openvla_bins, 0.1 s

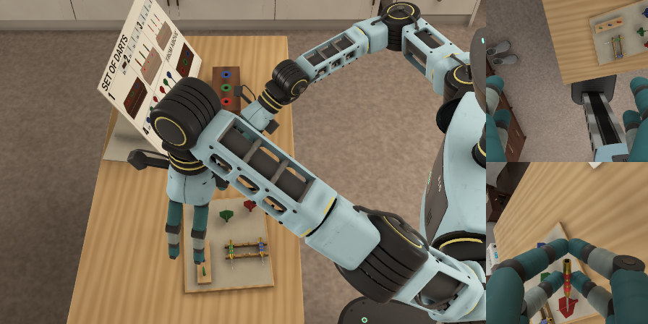R -29 -36 1414, -63 72 30, 35 -8 93, 0, tips 19 -5 131, 19 8 131, -19 10 131, -19 -10 131. L -66 80 875, 1 63 78, 23 -76 61, 112, tips 19 66 131, 19 -66 131, -19 -66 131, -19 66 131. Base. Camera 1194, -1 -63 -78

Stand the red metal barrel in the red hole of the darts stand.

126 111 138 138 112 139 0 128 128 128 128 128 128 128 128 128 128 128 128 128 128 128 128 128 128 255 128 128 128 128 128 128 128 128 128 128 128 128 128 128 128
